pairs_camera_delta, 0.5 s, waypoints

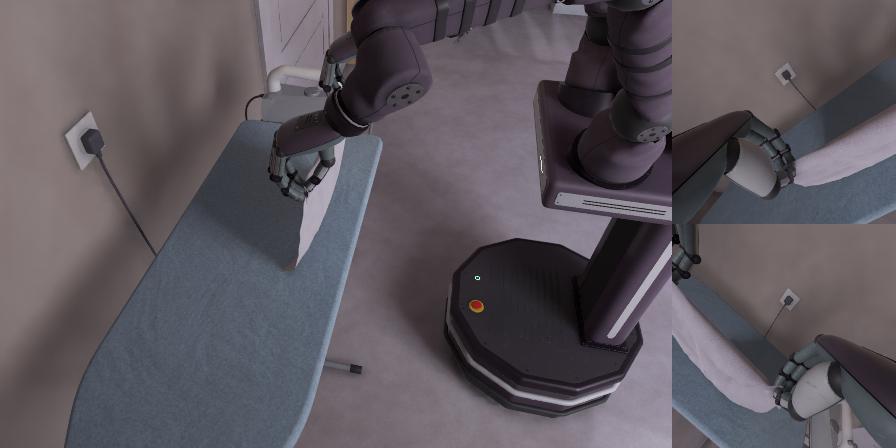R 21 -229 958, -6 70 71, -99 -10 1, 0, tips 15 42 138, 20 54 141, 4 49 140, -12 45 136, -27 47 121. L -47 -61 785, -7 69 72, 97 20 -10, 0, tips 15 -39 138, 21 -51 140, 4 -48 140, -12 -44 136, -27 -47 121. Camera 1622, -1 -71 -71

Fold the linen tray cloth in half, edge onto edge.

R: position x=+15 y=-57 z=+0 rotation rx=+0.1 ry=+0.0 rz=+0.0 thumb thumb_x=+3 thumb_y=+26 thumb_z=-13 index index_x=-1 index_y=-22 index_z=-10 middle middle_x=+1 middle_y=-8 middle_z=-4 ring ring_x=+0 ring_y=+0 ring_z=+0 little little_x=+0 little_y=+0 little_z=+0 | L: position x=+25 y=-57 z=+0 rotation rx=+0.2 ry=-0.2 rz=+0.2 thumb thumb_x=+3 thumb_y=-28 thumb_z=-13 index index_x=-3 index_y=+19 index_z=-9 middle middle_x=+0 middle_y=+8 middle_z=-4 ring ring_x=+0 ring_y=-1 ring_z=+0 little little_x=+0 little_y=-1 little_z=+0
